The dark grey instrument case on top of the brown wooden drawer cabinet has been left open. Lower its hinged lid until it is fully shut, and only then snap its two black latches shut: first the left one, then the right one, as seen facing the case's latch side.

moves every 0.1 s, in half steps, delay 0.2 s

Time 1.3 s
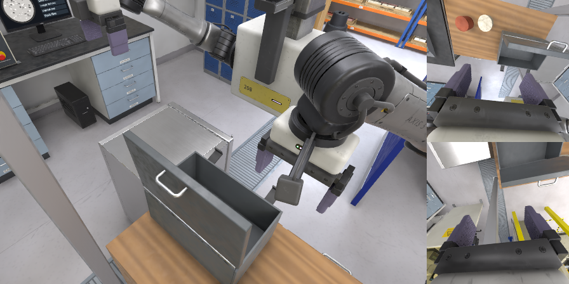C545 R443568396500600501575500434094e440560468 L535580311500600501424500565094e605571331

hold
B495500500
B481500500
B465500500
B455500500
B456500501
B467500501
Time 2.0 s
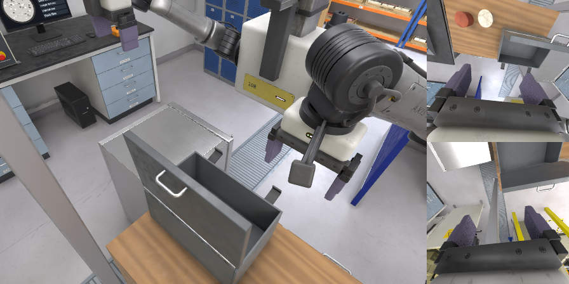C545 R451568405500600501575500434094e448560477 L543580320500600501424500565094e613571340

B484500500
hold
hold
hold
hold
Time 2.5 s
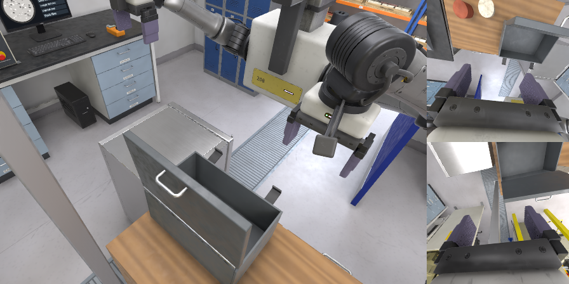C545 R456568411500600501575500434094e454560484 L549580326500600500424500565094e619571347

hold
R506514480500508500491e509490492
R513530456499520498481e520480483
R519550433498530497500e527478468
R523562421498540497477e527494452
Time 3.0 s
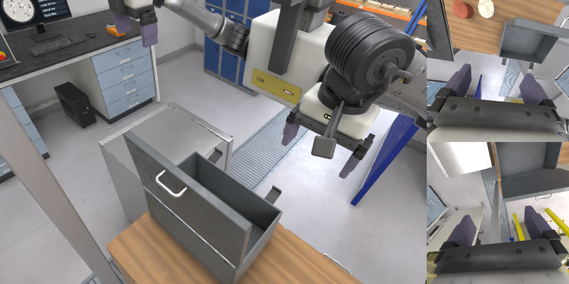C545 R458571407501600501571500429089e456558482 L549580326500600501424500565094e618571346

R526570410497546495500e523512436
R527572405497548495485e524524426
R529572404497550495500e526528422
R530574405498552494489e529532422
R527572409498554494500
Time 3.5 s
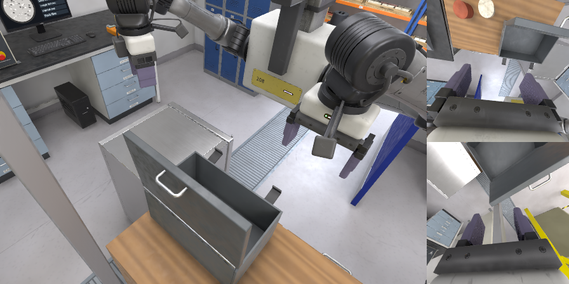C545 R464589384505600498537496407056e463561465 L549580326500600501424500565094e618571346

R526568415498554494490
R524566423497554492500
R521562429497554492490
R519560436500554493500
R519558440502554492500
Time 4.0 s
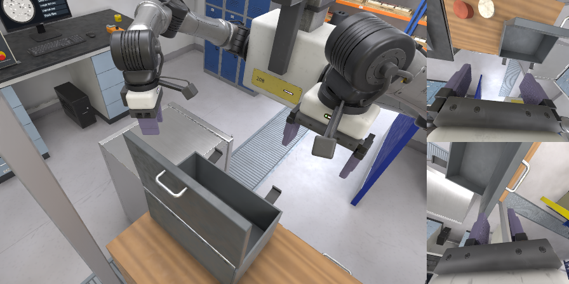C545 R471606363509599494489495401029e471571447 L549580326500600501424500565094e618571346

R518552450501552490500
R515546457500550493500
R512540466500544493500
R511534472501536494500
R504526481501526494500
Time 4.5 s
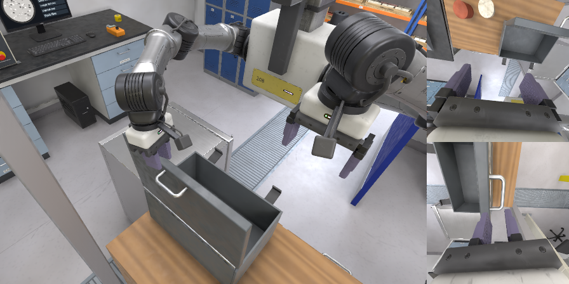C545 R475620350513599490446499416028e479581435 L549580326500600501424500565094e618571346

R504518488501518497500
R501510494
R501502497500502500500
R500500500
hold
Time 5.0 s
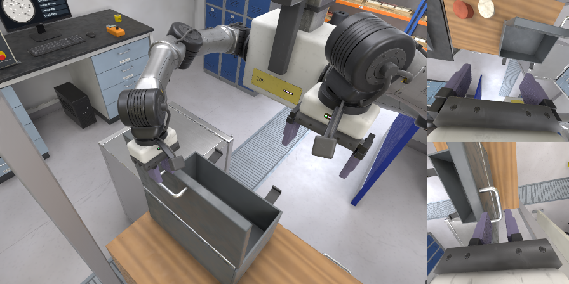C545 R476624347514598489434501425028e482584432 L549580326500600501424500565094e619571346

hold
R501520497
R501542494
R502556492
R504556491500500500488
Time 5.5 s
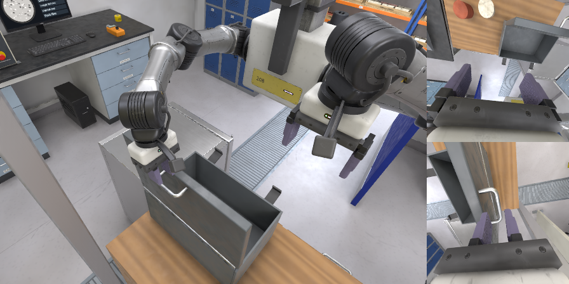C545 R476628347514598489434501425028e481586432 L549580326500600501424500565094e619571346

R505548492
R505538497
R503520498
hold
hold
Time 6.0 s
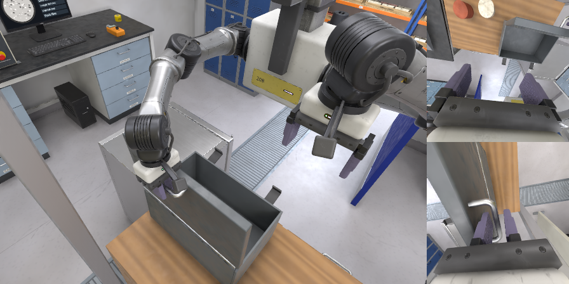C545 R477639345514598489434501425016e481592431 L549580326500600501424500565094e619571346

R500500500500500500492
hold
hold
hold
R502498503500498500497
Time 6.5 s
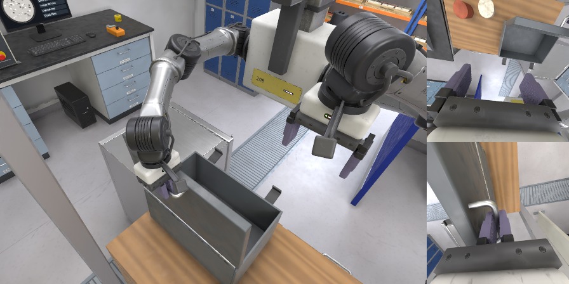C545 R477639345514598489433501425010e481592431 L549580326500600501424500565094e619571346

R514494517498496501500e479470523
R529488538497496502500
R548486560498496504500
R559488574496496505500
R566498586496496505500
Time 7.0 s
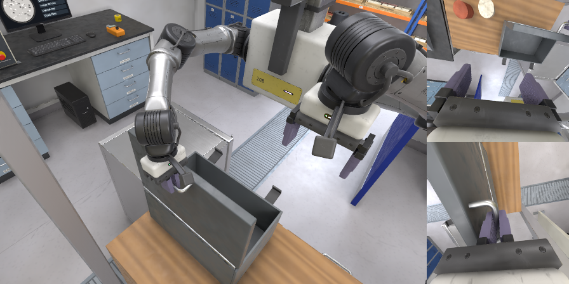C545 R483638352512598487433498426010e474583439 L549580326500600501424500565094e619571346

R568506592496496505500
R568520592497496507500e485446547
R566532589497496507500e496452535
R566544586497496507500e507460522
R565554584497496507500
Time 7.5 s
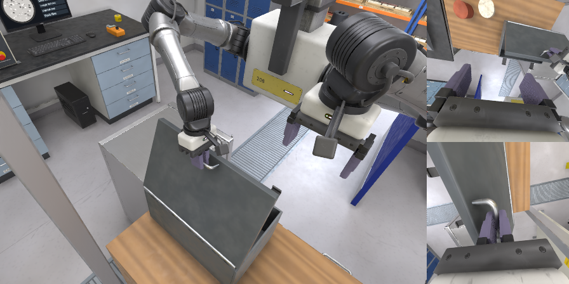C545 R502641373508598480433491426010e467568452 L549580326500600501424500565094e619571346

R563566581498496508500
R558574577498496508500
R553580568498496508500
R548584560498498508500e540508455
R541590550497498507500e517546452
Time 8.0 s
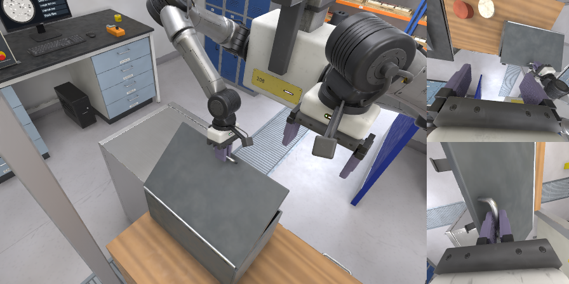C545 R519659393504597475434484427010e475562450 L549580326500600501424500565094e618571346

R535598544497498507500e504572450
R527596535497498507500e505578452
R519590526499498506500e504580457
R514574517498498504500e498572468
R509560511498498504500e492570479
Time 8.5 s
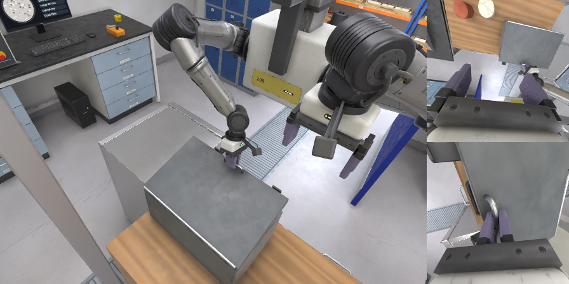C545 R528683403500596471435478427010e477579438 L549580326500600501424500565094e618571346

R506540506e489558490
R504528502e491546496
R503516501499498503500e498528497
R503510501e502516496
R503506501
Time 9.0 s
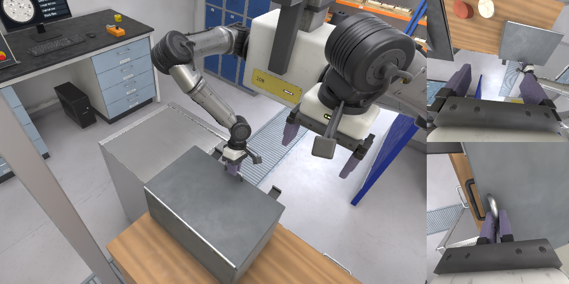C545 R529693405498595469436475427010e474593435 L549581326500600501424500565094e618571346

R503506501
R502506499e497508499
R502506499501500502517e496516500
R502504499e494514502
R502506499e497508499
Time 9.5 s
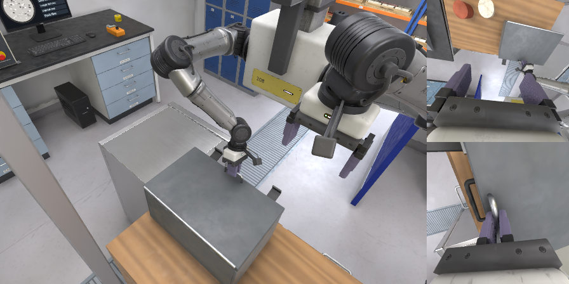C545 R529695405497595469436474428010e473596435 L549580327500600501424500565094e618571346

hold
hold
hold
hold
hold
hold
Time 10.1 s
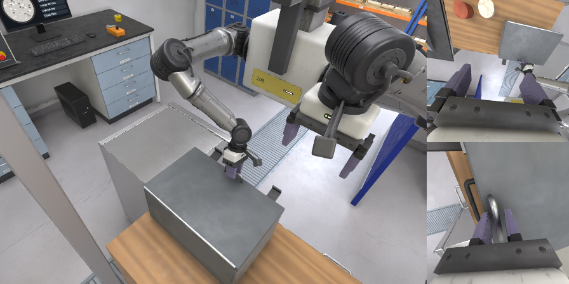C545 R529696405497595469436474427027e473597435 L549580326500600501424500565094e619571346

R503480508
R509458518500500500473
R523448525495500503500
R543456530490498506500e526474486
R569482530487498509500e555506460
R587512528488500510500e575546443
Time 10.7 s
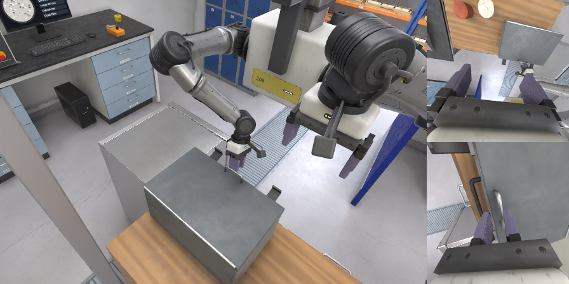C545 R534686410495594466437470428016e475591435 L549580326500600501424500565094e619571346

R597536519488500508500e567598445
R596550510490498506500e557636459 Le500500500
R588554504492500505500e548652479
R582558502492500505500e551652494
R576566497490498506500e550650508
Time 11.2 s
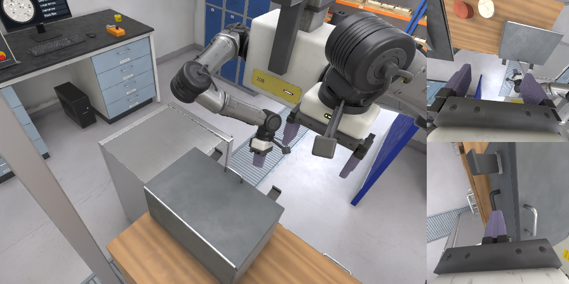C545 R558695414489589457440459431000e491617424 L549580326500600501424500565094e618571346

R571574488490498506500e557640518
R562578477490500506500e557622526
R550576466490500506500e556594524
R531564456490498506500e542562518
R515546450492498505500e523546518
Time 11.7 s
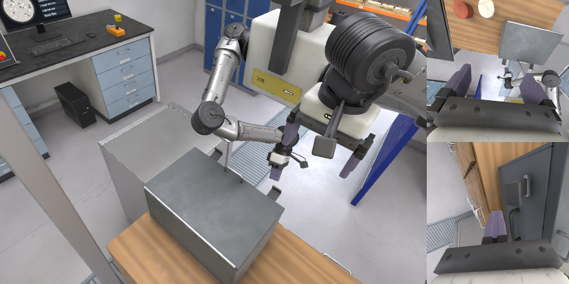C545 R576714409483585449443450435000e505651428 L549580326500600501424500565094e618571346

R496520453495498503500e503522512
R485494462
R479464471
R481444477
R478440476
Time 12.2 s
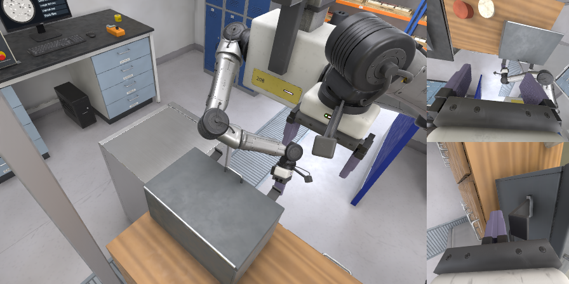C545 R575717399481582446445446436000e507654430 L549580326500600501424500565094e619571346

R473446469
R467458464
R468468461
R471480466
R478490473
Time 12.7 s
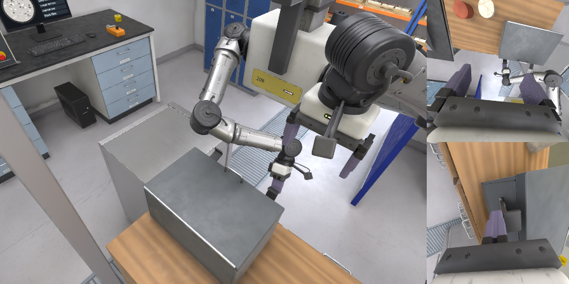C545 R568704391482582446445446436000e499645428 L549580326500600501424500565094e619571346

R486496485
hold
R500500500
hold
R502500503501502502500
R507500522506506506500
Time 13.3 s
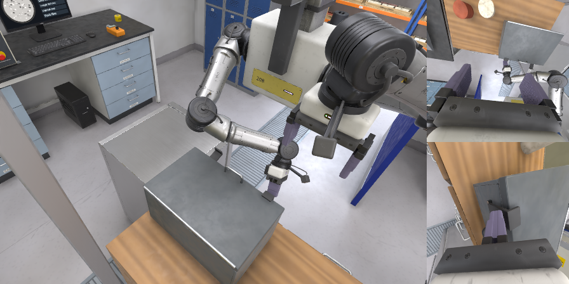C545 R565703387482582446445446436000e497643428 L549580326500600501424500565094e619571346

R510504546509510511500
R501510575512514516500
R483516596517516520500
R466522602517516520500
R455524597516516518500
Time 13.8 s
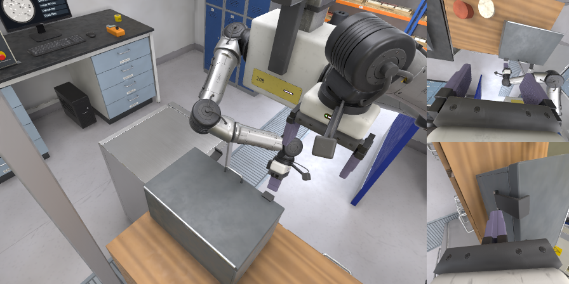C545 R566704399470584454445446437000e501647428 L549580326500600501424500565094e619571346

R448528597516516518500e483516514
R441528597515514516500e480506510
R432528598514514517500e472508516
R425526598515516516500e473500513
R426526592515516516500e469502515
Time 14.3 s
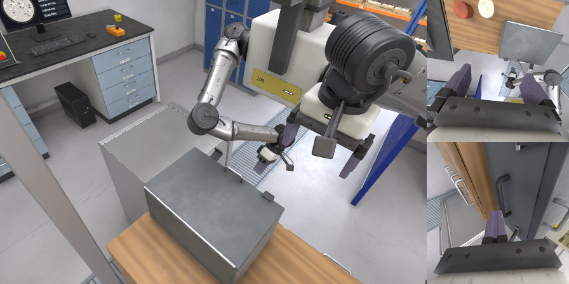C545 R553710425452583471445446436000e496651432 L549580326500600501424500565094e618571346

R423528584516516518500e471500514
R417530581517516520500e469498515
R415526571517518520500e462502522
R422520552517518520500e460506526
R432512534516516518500
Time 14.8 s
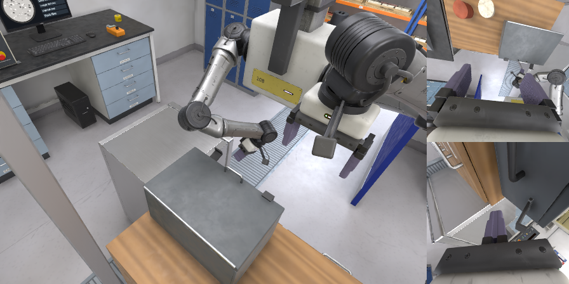C545 R533718448436576489445445437000e487651436 L549580326500600501424500565094e618571346

R446500508509510511500
R454486491
R468464483e474450493
R477448482e487428475
R479440475e491424475
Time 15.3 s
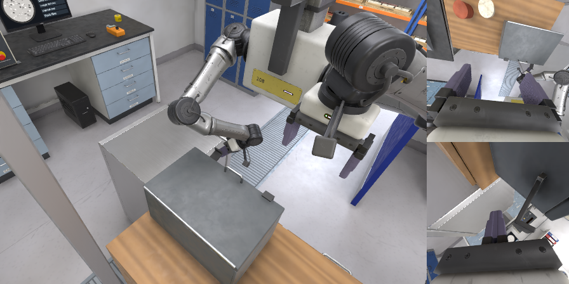C545 R517718452429570502445446437000e479646439 L549580326500600501424500565094e618571346

R478444469501500502500
R472452463
R467464459
R466476462
R473488472
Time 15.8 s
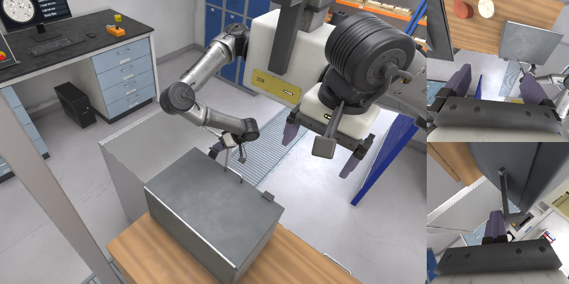C545 R511704444429570503445446437000e474628436 L549580326500600501424500565094e618571346

R484496482
R495498496
R511498514
R526498533500500500540e517514489
R538500559500500500540e536512475
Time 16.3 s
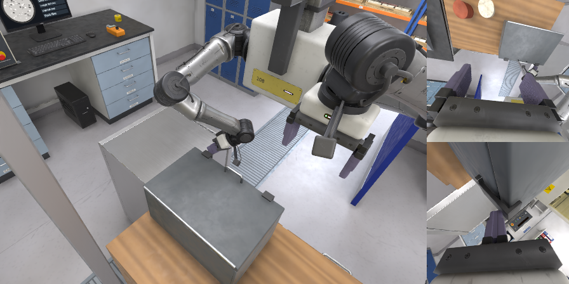C545 R507701440428570503445446437000e472625437 L549580326500600501424500565094e618571346

R539502577500500500540e544520472
R531504582500500500540e545522474
R523504580500500500540e539526480
R513504565500500500540e528530492
R507506552500502500540e513534501
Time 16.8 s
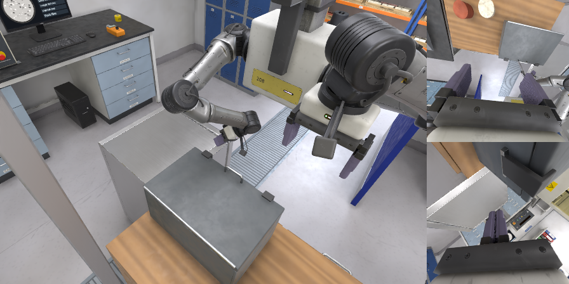C545 R515702457429570502445446437010e482630431 L549580326500600501424500565094e618571346

R502504529500502500540
R501502509500500500540
R500500500500500500540
R500500500500500500540
R500500500500500500534
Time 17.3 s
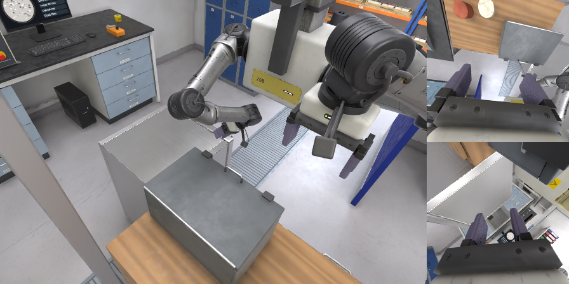C545 R517702466429570502445445437055e484635431 L549580326500600501424500565094e618571346

hold
hold
hold
hold
hold
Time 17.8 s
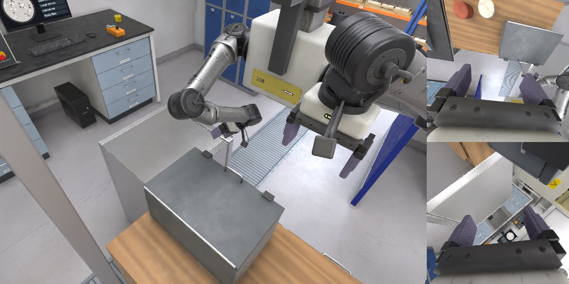C545 R517702466429570502445445437094e484635431 L549580326500600501424500565094e618571346

hold
hold
hold
hold
hold
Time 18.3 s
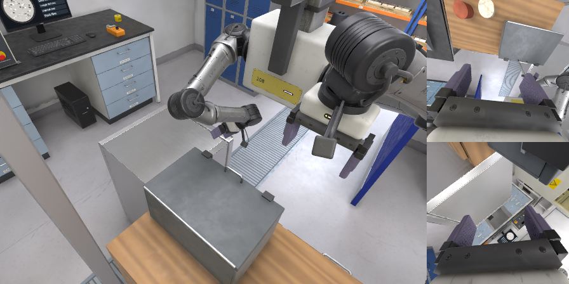C545 R517702466429570502445445437094e484635431 L549580326500600501424500565094e618571346

hold
hold
hold
hold
hold
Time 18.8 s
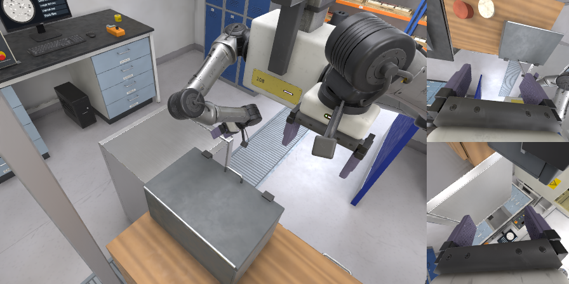C545 R517702466429570502445445437094e484635431 L549580326500600501424500565094e618571346

done
